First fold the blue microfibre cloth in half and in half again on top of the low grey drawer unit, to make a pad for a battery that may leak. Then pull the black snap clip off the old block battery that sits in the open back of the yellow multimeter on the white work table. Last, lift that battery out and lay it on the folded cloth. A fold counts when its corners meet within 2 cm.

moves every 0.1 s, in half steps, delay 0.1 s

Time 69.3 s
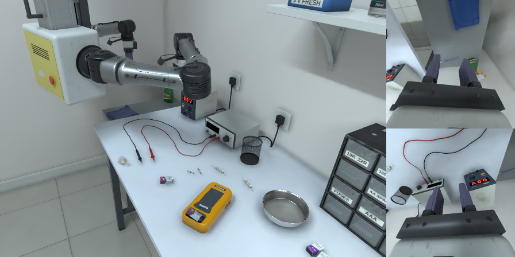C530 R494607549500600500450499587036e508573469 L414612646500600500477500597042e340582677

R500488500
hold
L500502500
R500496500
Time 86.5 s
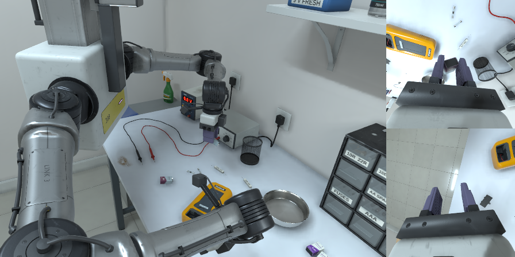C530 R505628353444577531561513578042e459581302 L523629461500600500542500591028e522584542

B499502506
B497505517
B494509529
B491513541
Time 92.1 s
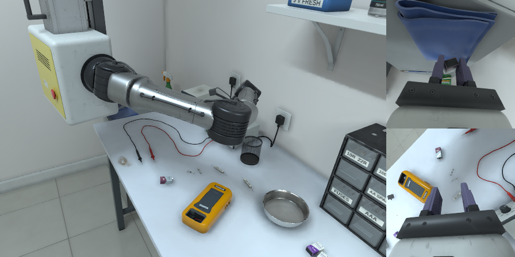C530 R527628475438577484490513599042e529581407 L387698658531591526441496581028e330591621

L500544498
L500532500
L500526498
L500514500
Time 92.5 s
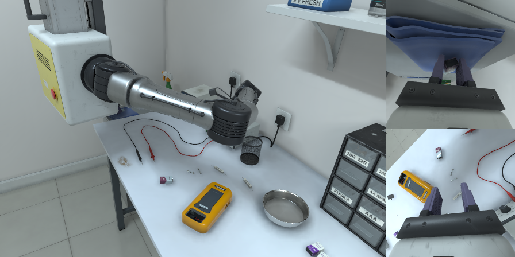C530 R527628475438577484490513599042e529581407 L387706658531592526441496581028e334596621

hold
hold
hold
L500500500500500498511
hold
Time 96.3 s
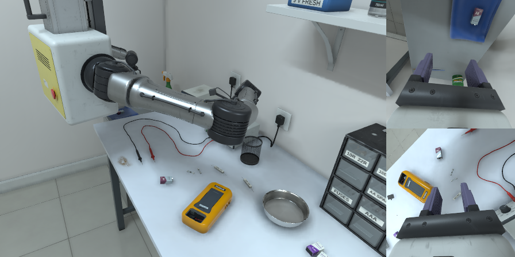C530 R527628475438577484490513599042e529581407 L416659653500600500442500581071e344582628

done
